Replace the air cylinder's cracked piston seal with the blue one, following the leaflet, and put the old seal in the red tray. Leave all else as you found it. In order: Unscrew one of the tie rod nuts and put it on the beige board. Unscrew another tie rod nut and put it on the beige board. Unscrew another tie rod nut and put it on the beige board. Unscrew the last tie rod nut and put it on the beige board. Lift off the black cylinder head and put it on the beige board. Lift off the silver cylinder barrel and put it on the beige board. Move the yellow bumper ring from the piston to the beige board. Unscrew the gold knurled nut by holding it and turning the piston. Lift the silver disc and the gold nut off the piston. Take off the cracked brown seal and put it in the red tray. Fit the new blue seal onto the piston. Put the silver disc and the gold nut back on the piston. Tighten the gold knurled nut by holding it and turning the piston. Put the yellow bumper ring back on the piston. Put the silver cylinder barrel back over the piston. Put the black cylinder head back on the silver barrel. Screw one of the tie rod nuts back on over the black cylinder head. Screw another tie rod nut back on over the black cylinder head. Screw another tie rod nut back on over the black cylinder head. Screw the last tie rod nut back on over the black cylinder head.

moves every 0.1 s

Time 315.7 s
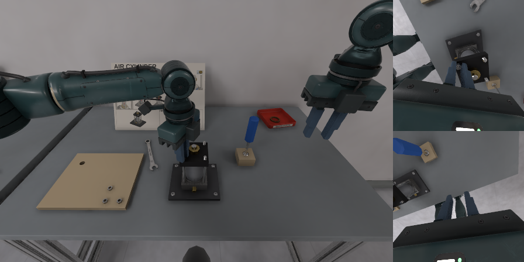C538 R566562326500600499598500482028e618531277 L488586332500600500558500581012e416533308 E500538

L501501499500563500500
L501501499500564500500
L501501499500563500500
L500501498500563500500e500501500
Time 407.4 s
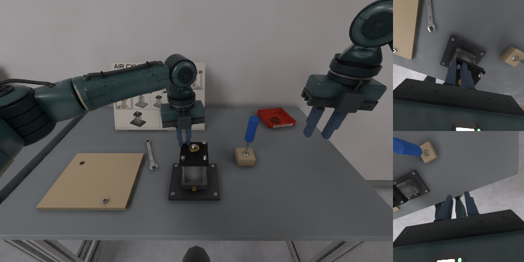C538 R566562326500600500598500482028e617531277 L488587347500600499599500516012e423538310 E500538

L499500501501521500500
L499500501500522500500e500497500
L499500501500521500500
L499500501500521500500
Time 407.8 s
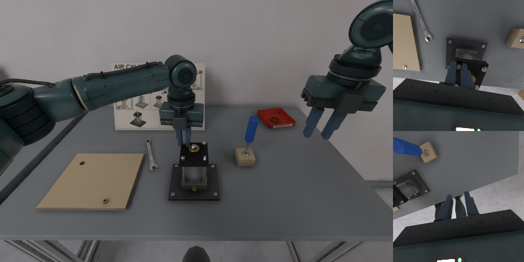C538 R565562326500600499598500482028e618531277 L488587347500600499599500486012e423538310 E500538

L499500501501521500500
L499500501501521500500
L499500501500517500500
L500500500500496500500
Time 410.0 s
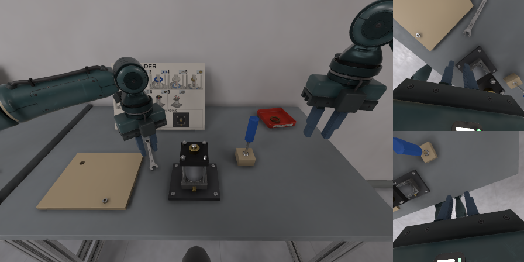C538 R566562326499600499598500482028e618531277 L462587337500600500577499564025e398538300 E500538

L462529480499450500500
L460529481499450500497e466509472
L458529482499451501500
L459529481500451501500
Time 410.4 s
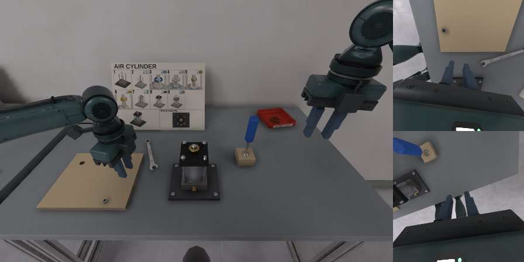C538 R566562326499600499598500482028e618531277 L445600329500600500516500599022e384543289 E500538

L462528480500452500500
L465526482500456500500
L470523485500464500500
L479517489500475500500
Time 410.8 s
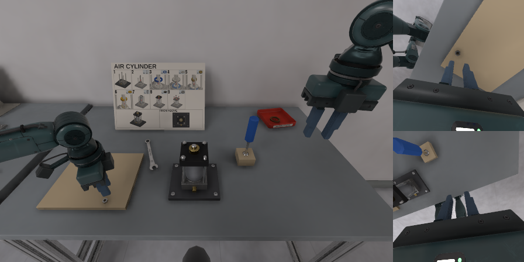C538 R566562326499600499598500482028e618531277 L431610322500600500459500591022e374547276 E500538

L488510493499485500500
L494504497499493500500
L497502499500497500500
hold
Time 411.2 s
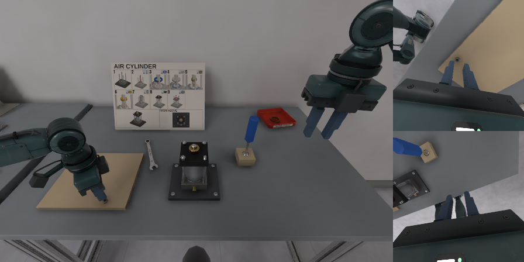C538 R566562326500600499598500482028e618531277 L429612321500600500450500586022e372548272 E500538

hold
hold
L501509498500502500500
L501518497500503500500
L500521497
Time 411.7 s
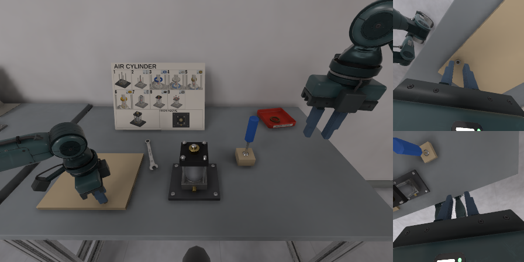C538 R566562326500600499598500482028e618531277 L429616320500600500452500588022e372549272 E500538

L500516498
L501510499e501499502
Le501498502
L500502501500500500478
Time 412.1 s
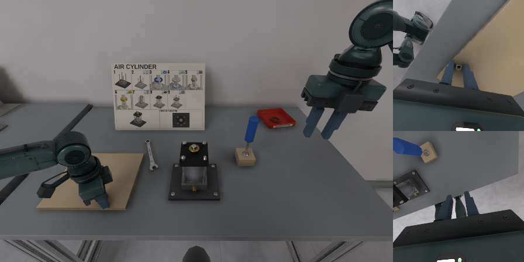C538 R565562326500600500598500482028e618531277 L429620319500600500452500588022e372550273 E500538

hold
hold
hold
hold
hold
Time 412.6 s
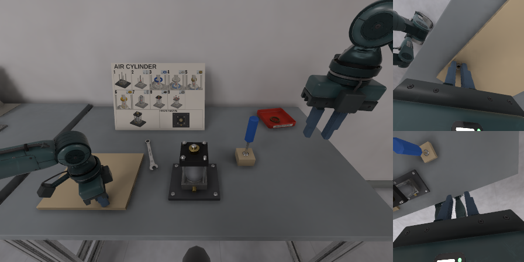C538 R566562326500600499598500482028e618531277 L429620320500600500452500588012e372550273 E500538

L501489499
L503476498500497500500
L514464501500487500500
L527459505500475500500
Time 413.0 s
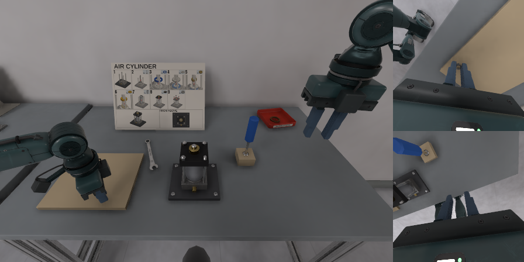C538 R566562326500600499598500482028e618531277 L431611319500600500446500584012e373548273 E500538

L538460509500465500500
L544462510499459500500e525488536
L547463511499455500500e533486540
L548463513500455500500e535485538
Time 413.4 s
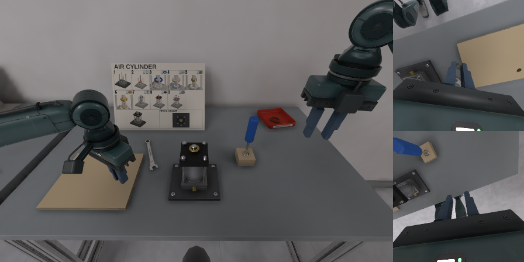C538 R566562326500600500598500482028e618531277 L449595323500600500409500542012e383543288 E500538

L547465514500455500500e537485534
L547466514501455499500e540483531
L548472512500453500500e542483528
L550478510500453500500e544486525
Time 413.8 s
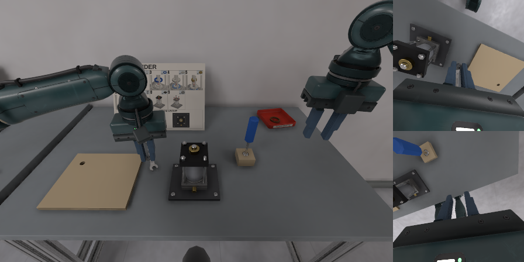C538 R566562326500600499598500482028e618531277 L468582328500600500402500479012e399536301 E500538

L555484509501453500500e549486523
L558491507501454499500
L558496505501456499500
L554501503500459499500
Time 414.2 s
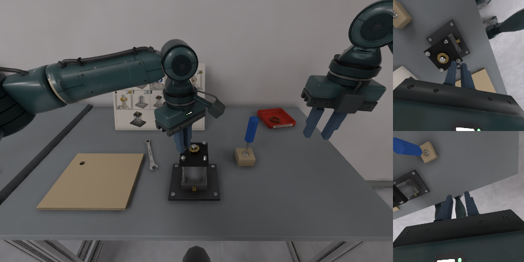C538 R566562326500600499598500482028e618531277 L492577331500600500436500423012e421532309 E500538

L539508502500471500500
L522514501501482500500
L508516500
L502514499500498499500
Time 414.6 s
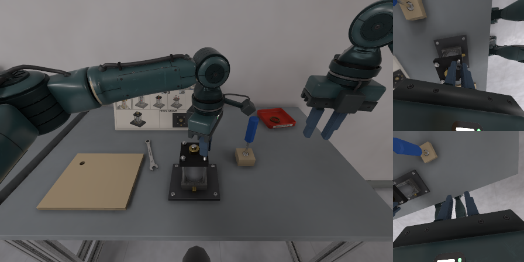C538 R566562326500600499598500482028e618531277 L503581332499600500461500408012e431533311 E500538

L500510499
L500505500
hold
hold
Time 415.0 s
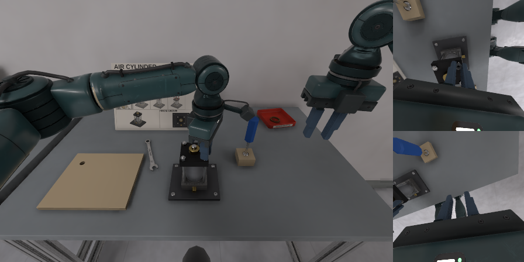C538 R566562326500600499598500482028e618531277 L504584331500600500461500408012e431535311 E500538

hold
L499501501
L498501501
L498503500
L499504499
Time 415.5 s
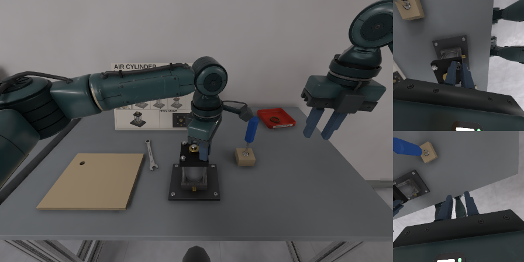C538 R566562326500600499598500482028e618531277 L503585331500600500461500408012e431535311 E500538

L500506500
L500506501
hold
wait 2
L499502500
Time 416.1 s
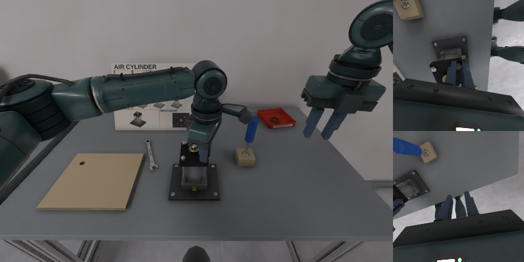C538 R566562326500600500598500482028e618531277 L503586332500600500461500408012e431536312 E500538

L499503500500504500500e500498500
L499503500500524500500e500498500
L499503500500547500500
L499503500500560500500
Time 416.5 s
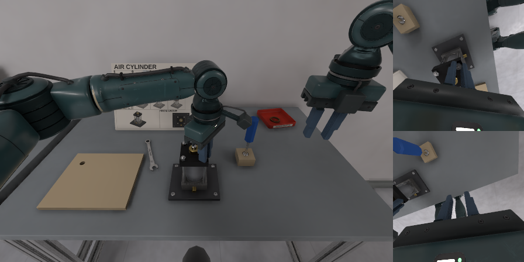C538 R566562326500600500598500482028e618531277 L503586332500600500434500425012e431536312 E500538

L499503500500563500500
L499502500500564501500e500502500
L499502500500563501500
L499502500500563500500
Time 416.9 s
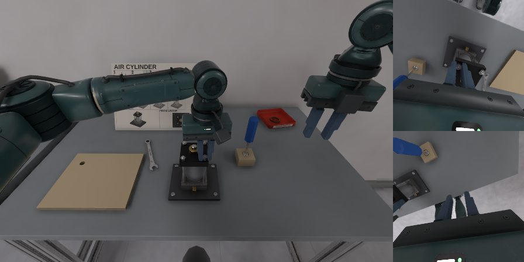C538 R566562326500600499598500482028e618531277 L503586331500600500400500505012e431537312 E500538

L499502500500564500500e500499500
L499502499500564501500
L499502499500564501500
L499502499500563500500
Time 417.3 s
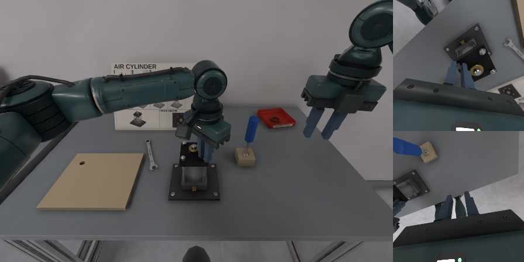C538 R566562326500600499598500482028e617531277 L503586331500600500442500581012e431537311 E500538

L499502499500563500500
L499502499500563501500e500501500
L499502499500564501500
L499502499500564500500
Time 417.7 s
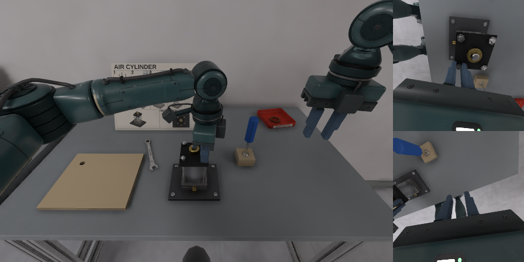C538 R565563326500600499598500482028e618531277 L503587332500600500527500596012e431538312 E500538

L499501499500563500500e500499500
L499501499500563501500
L499501499500564501500
L499501499500564500500
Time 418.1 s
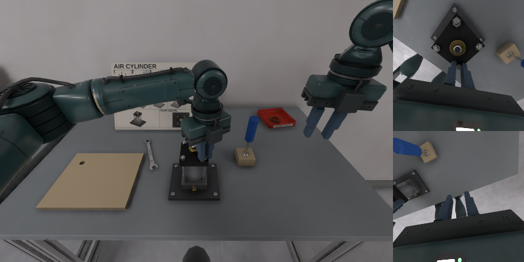C538 R566562326500600499598500482028e617531277 L503586332500600500592500539012e431538312 E500538

L499501499500564500500e499502500
L499501499500563501500
L499501500500562501500
L499501500500552500500e500498500
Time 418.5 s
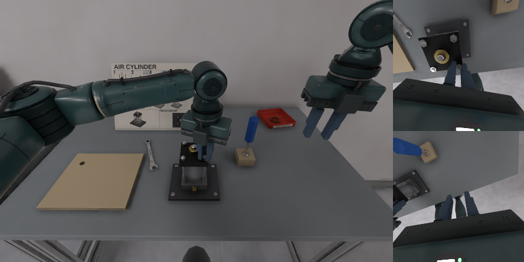C538 R566562326500600499598500482028e618531277 L503587332500600500588500453012e431539312 E500538

L500501500500541500500
L500501499500526500500
L500501499500513500515
L500501499500504500508
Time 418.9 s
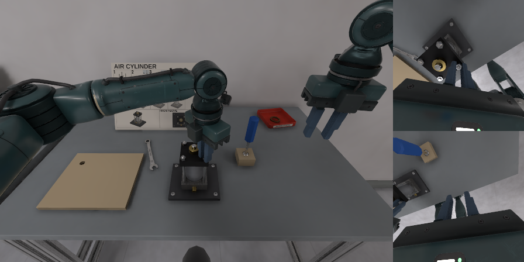C538 R566562326500600499598500482028e618531277 L503586332500600500561500421014e431539311 E500538

hold
L500500500500500500500
L500500501500496500500
L500500501500475500500
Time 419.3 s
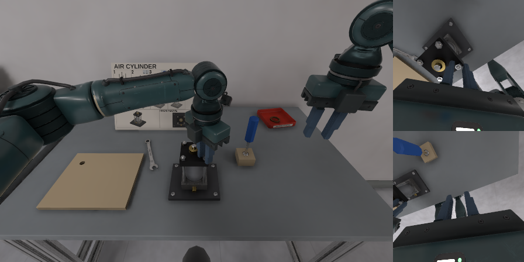C538 R566562326500600499598500482028e618531277 L503587332500600500562500422020e431539312 E500538

L500500501500452500500
L500500500500441500500
L500500499500438500500e500498500
L500500499500437500500
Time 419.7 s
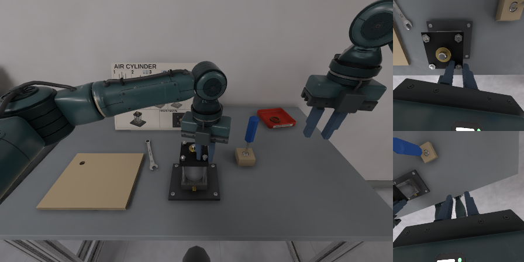C538 R566562326500600499598500482028e618531277 L503587332500600500599500487020e431539312 E500538

L499500500500437500500
L499500500499438500500e500498500
L500499501499437500500
L500499501500438500500
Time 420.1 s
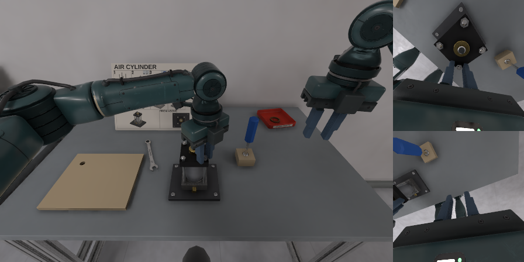C538 R566563326500600499598500482028e618531277 L503587332500600500572500569020e431539312 E500538

L501500500500437500500e501497500
L501500500500438500500
L501499500500438500500
L500500500500437500500
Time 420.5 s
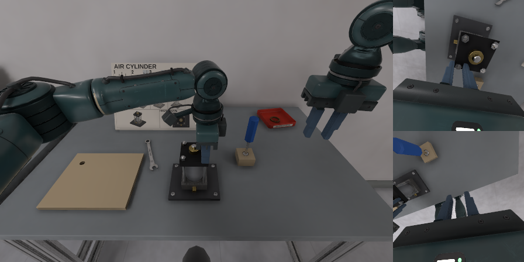C538 R566562326500600499598500482028e618531277 L503586332500600500491500600020e431538312 E500538

L500501500500437500500e500499500
L500500500500438500500
L501499500500437500500
L500500500499437500500e501497500
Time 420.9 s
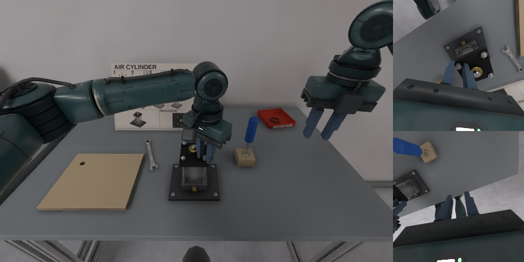C538 R566563326500600499598500482028e618531277 L503587331500600500417500555020e431538312 E500538

L500501500500437500500
L500500500500437500500
L501500500500438500500
L500499500500437500500e500497500
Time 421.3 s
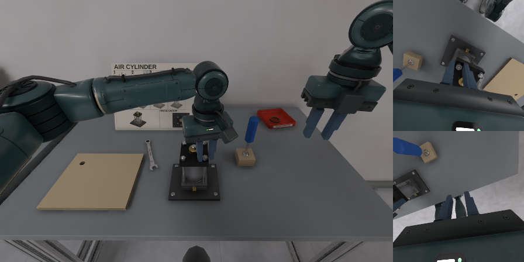C538 R566562326500600499598500482028e618531277 L503587331500600500405500468020e431537312 E500538

L500500500500439500500
L499500500501448500500
L499500500500459500500e497497499
L500499500500475500500
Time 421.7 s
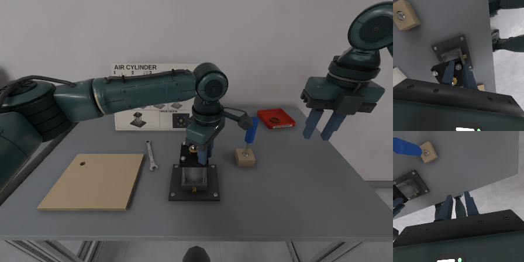C538 R566563326500600499598500482028e618531277 L503587331500600500452500412020e431536311 E500538

L500499500500488500480
L500500500500496500500
hold
hold
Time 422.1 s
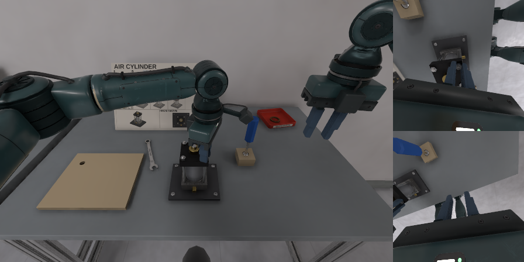C538 R566562326500600500598500482028e618531277 L503586331500600500462500408012e431535311 E500538

hold
hold
L500500500500525500500
L500500500500550500500
L500500500500562500500
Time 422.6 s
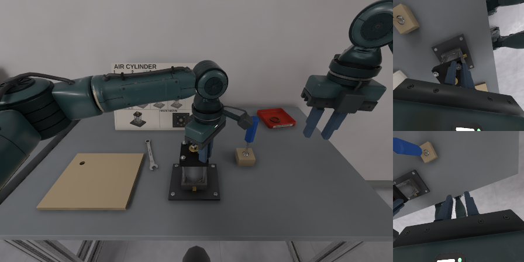C538 R566562326500600499598500482028e618531277 L503586331500600500433500426012e431536311 E500538

L500500500500562500500e500501500
L500500501500563500500
L500500501500563500500
L500500501500563500500e500501500
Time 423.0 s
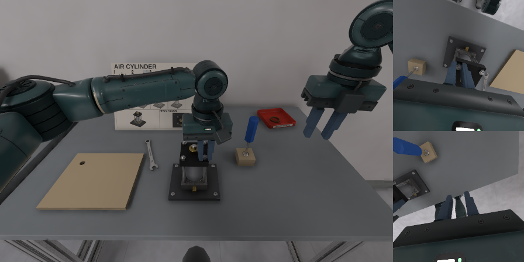C538 R566562326500600499598500482028e618531277 L503586331500600500400500506012e431537312 E500538

L500500501500562500500
L500501500500562500500
L500501500500563500500e500500500
L500501500500563500500
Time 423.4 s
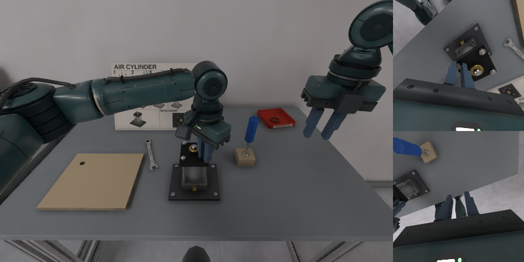C538 R566562326500600499598500482028e618531277 L503586331500600500442500582012e431538312 E500538

L500500500500563500500
L500500500500563500500
L500500500500562500500e500500500
L501501500500562500500
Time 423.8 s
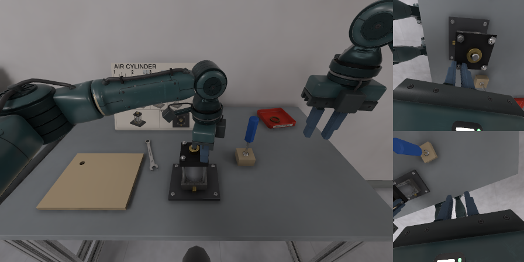C538 R566562326500600499598500482028e618531277 L503586332500600500528500596012e431538311 E500538

L501501500500562500500
L501501500500563500500e501501500
L501501500500563500500
L501501500500563500500
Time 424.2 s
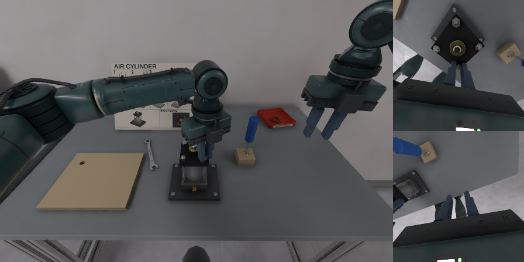C538 R566562326500600499598500482028e618531277 L503586332500600500593500538012e431538312 E500538

L501501500500563500500e500500500
L501501500500563500500
L500501500500561500500
L500500500500551500500
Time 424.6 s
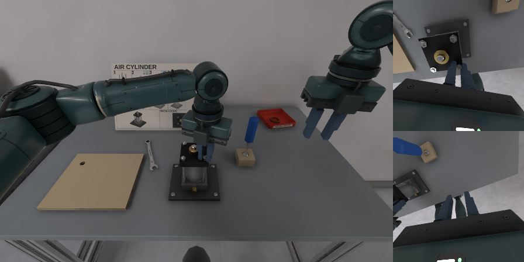C538 R566563326500600499598500482028e618531277 L503587332499600500588501452012e431539312 E500538

L500500500500541500500
L500500500500525500500
L500500500499512500514
L500500500499504500508
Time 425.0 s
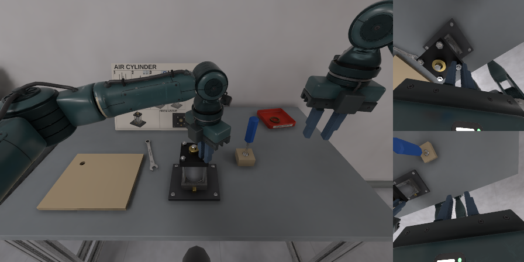C538 R566563326500600499598500482028e618531277 L503587332499600500562500421013e431540312 E500538

hold
hold
L500500500500496500500
L500500500501475500500e500497500
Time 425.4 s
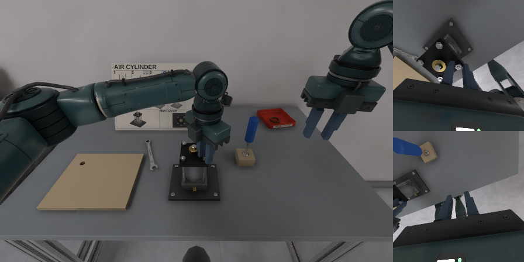C538 R566563326500600499598500482028e618531277 L503587332500600500562500422020e431540312 E500538

L500501500501452500500
L500500500500440500500e500498500
L500500500500438499500
L500500500500438500500e500498500
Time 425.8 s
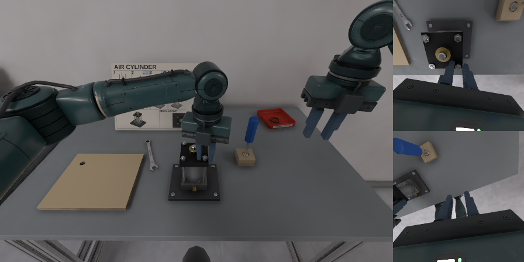C538 R565563326500600499598500482028e618531277 L503587332500600500599500486020e431539312 E500538

L499500500500437500500
L500500500500437500500
L500500499500438500500e501497500
L500501499500437500500
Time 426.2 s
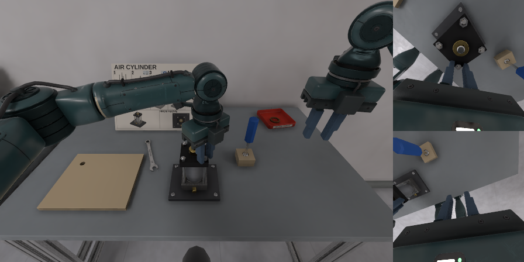C538 R566563326500600499598500482028e618531277 L503587332500600500572500569020e431539312 E500538

L500500500500437500500
L500500500500437500500
L500500500500437500500e500499500
L501501500500438500500
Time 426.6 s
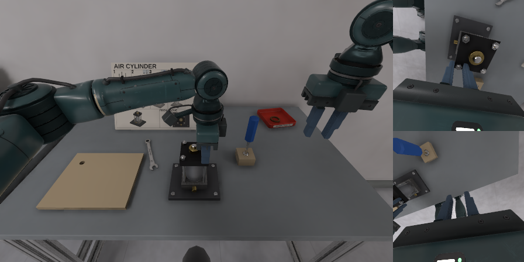C538 R566562326500600499598500482028e618531277 L503587331500600500491500600020e431538312 E500538

L500500500500437500500e500498500
L500501500500437500500
L499500500500438500500e500497500
L500500500500438500500
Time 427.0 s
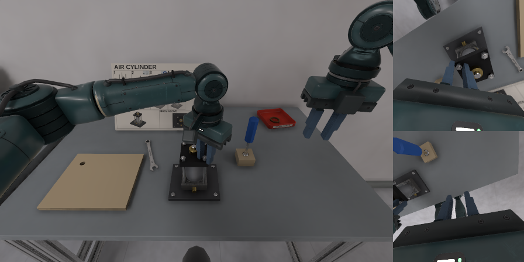C538 R566563326500600499598500482028e618531277 L503587331500600500416500555020e431538312 E500538

L500499500500437499500
L501500500500437499500e500498500
L500500500500437500500
L500500500500438500500
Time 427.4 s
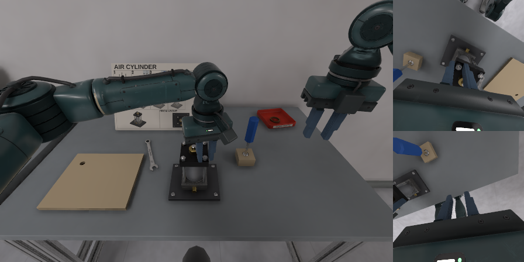C538 R566563326500600499598500482028e618531277 L503587331500600500405500469020e431537312 E500538

L500500500500439500500e500498500
L500499500500447500500
L500499500500459500500
L500499501500475500500
